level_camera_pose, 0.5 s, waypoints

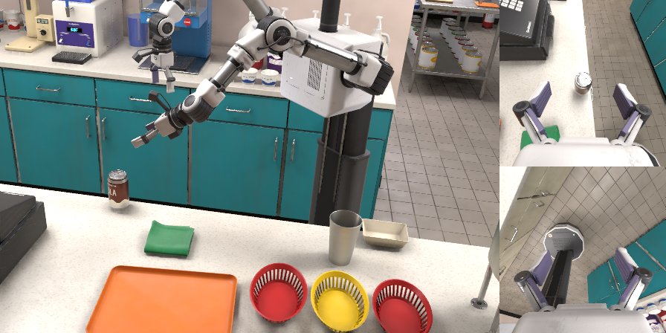R -264 705 1881, 0 100 0, -59 0 80, 96. L -288 749 1566, -80 56 20, 23 -3 97, 96. Camera 1904, 3 47 88, 100 -6 0
R434676720500600500441500580096 L428687642420556520523497597096

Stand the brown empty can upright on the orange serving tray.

L421688645417550524528500596096
